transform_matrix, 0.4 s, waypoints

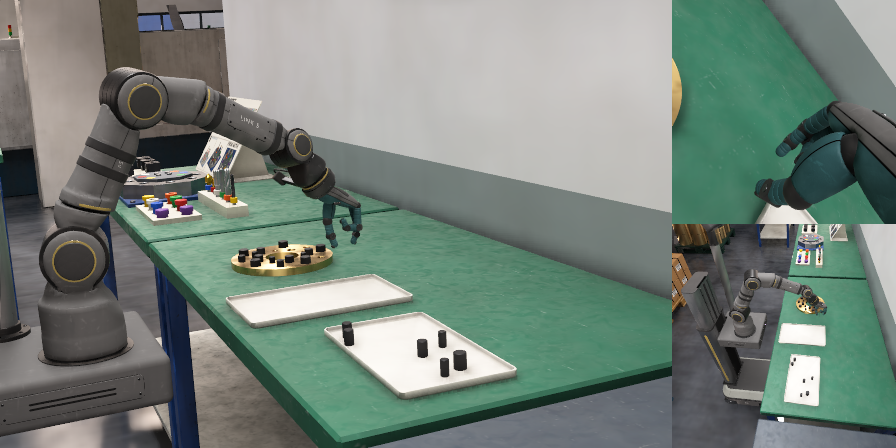R 560 99 73, 0 0 -100, 99 10 0, 17, tips 13 19 105, 13 60 105, 5 36 62. Base. Camera -62 -1412 441, 37 91 -20, 92 -38 -5
matrix: -0.103 0.995 -0.001 0.560 0.995 0.103 0.001 0.099 0.001 -0.001 -1.000 0.073; gripper: 0.017; thumb: 0.013 0.019 0.105; index: 0.013 0.060 0.105; middle: 0.005 0.036 0.062
base: 0.000 0.000 0.000

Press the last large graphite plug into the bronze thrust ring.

matrix: 0.061 0.998 -0.001 0.580 0.998 -0.061 0.003 -0.062 0.003 -0.001 -1.000 0.078; index: 0.013 0.059 0.105
